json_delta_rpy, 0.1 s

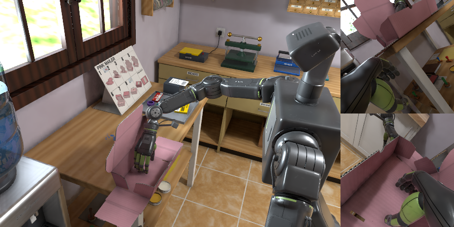R 530 -30 837, -2 1 -100, 0 100 1, 70, tips 15 5 125, 21 90 125, 4 89 125, -12 90 122, -27 91 109. L 436 251 728, 41 -45 -79, -57 55 -61, 55, tips 15 -12 124, 21 -81 126, 4 -82 125, -13 -82 122, -27 -84 110. Base. Camera 219 821 1644, 22 -83 -52, -96 -29 5

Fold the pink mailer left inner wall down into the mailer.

{"right": {"grip": 0.57}, "left": {"position": {"x": 0.8, "y": 3.9, "z": 1.7}, "rotation": {"roll": -0.7, "pitch": -1.3, "yaw": 0.6}}}
